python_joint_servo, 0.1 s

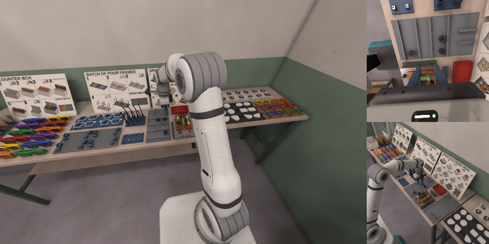R joints -15 27 91 0 62 105, 601 143 129, 0 0 -100, 100 -1 0, 34. Torso joints 405. Base. Camera 4 136 616, 70 -12 -70, -17 -99 0
arm.servo_j([-0.257, 0.469, 1.587, 0.002, 1.084, 1.837])
arm.gripper.move(0.034)
torso.move(0.405)
base.move(0.000, 0.000, 0.000)

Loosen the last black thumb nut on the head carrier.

arm.servo_j([-0.208, 0.383, 1.724, 0.006, 1.040, 2.248])
